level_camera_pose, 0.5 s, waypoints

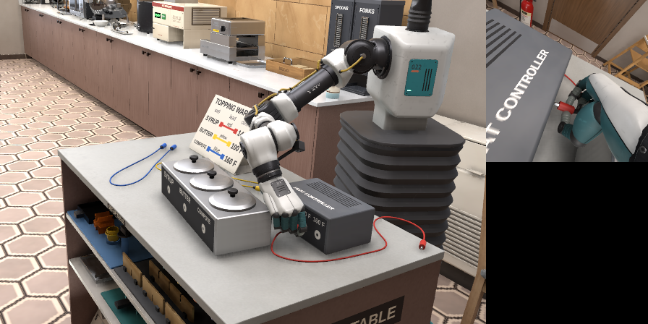R 142 571 1154, 15 98 12, 46 3 -89, 3, tips 17 33 106, 18 59 108, 7 44 64, -10 42 57, -22 42 52. Base. Camera 600, 2 33 94, 100 -5 0
R536643538515598512546503411003t500500500i500500500m500500500r500500500l500500500 B500500500

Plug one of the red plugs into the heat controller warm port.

R535643539508597522544517412000t500501499i501496498l500499501
